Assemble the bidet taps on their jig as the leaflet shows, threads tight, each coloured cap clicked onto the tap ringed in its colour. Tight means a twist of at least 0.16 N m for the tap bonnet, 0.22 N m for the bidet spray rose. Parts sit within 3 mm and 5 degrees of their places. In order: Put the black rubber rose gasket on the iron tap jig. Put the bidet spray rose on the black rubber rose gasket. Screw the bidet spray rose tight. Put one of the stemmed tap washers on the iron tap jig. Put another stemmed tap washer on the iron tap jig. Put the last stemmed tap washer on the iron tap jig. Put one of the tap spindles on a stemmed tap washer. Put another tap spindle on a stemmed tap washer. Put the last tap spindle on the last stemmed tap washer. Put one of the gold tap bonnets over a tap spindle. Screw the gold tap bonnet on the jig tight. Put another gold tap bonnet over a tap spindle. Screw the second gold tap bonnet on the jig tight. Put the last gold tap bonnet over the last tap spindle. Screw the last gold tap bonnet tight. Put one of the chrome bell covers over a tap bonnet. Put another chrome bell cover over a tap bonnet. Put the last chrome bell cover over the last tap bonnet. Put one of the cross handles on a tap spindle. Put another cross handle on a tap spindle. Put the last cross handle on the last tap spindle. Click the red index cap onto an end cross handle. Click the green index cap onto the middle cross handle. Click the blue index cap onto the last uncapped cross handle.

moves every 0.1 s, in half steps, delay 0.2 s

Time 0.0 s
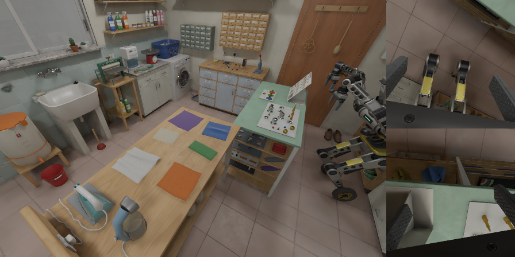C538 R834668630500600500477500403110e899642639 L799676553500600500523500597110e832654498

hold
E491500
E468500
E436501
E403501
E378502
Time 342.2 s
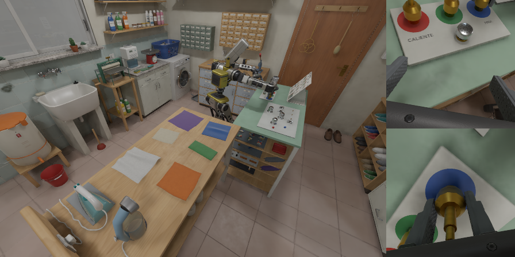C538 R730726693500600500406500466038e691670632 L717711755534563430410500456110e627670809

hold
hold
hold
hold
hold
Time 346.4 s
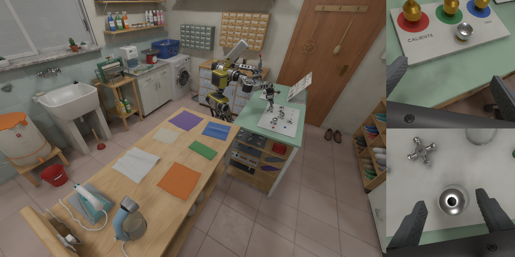C538 R708715622536591480452500413066e625656600 L717711755534563430410500456110e627670809

R500512500500500500503
R502526500500500500496
R501538498500500500495
R501544498500500500495
R502538500
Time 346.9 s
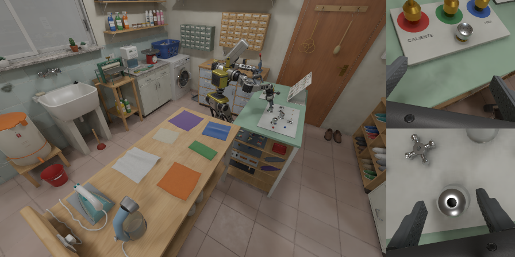C538 R709720622536591480452500412063e626656600 L717711755534563430410500456110e627670809

R500526500e508510500
R500512500
R500504500
hold
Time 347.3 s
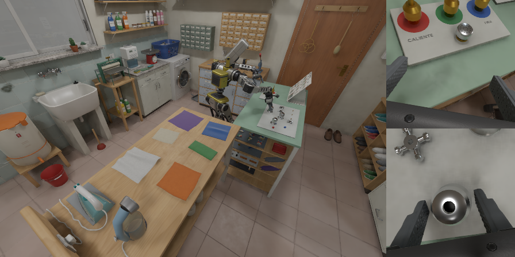C538 R709726621536591480452500413062e627657600 L717711755534563430410500456110e627670809

R500500500500500500495
hold
R500500500500500500495
hold
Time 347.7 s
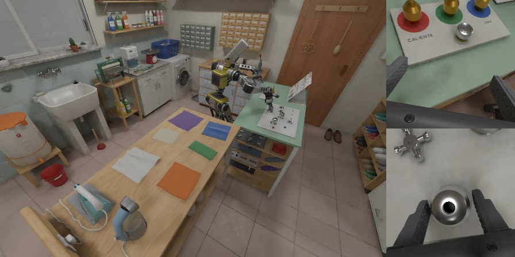C538 R709726621536591480452500412057e627657600 L717711755534563430410500456110e627670809

R500500500500500500495
hold
R500500500500500500495
hold
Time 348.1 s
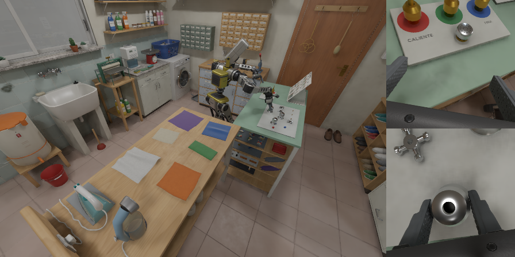C538 R709726621536591480452500413047e627657600 L717711755534563430410500456110e627670809

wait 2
R500488500
R500474500
R500454502
R501436504
R505422511e502496501
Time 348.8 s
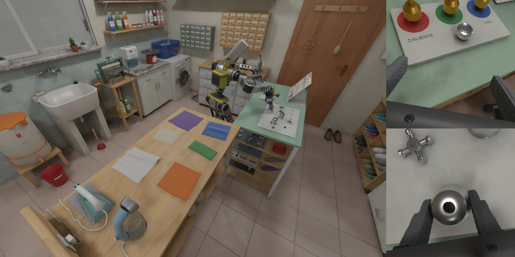C538 R709720622536591480452500413047e626656600 L717711755534563430410500456110e627670809

R510422524e518500500
R521442550e549500500
R529466573e579500503
R533478584e593504508
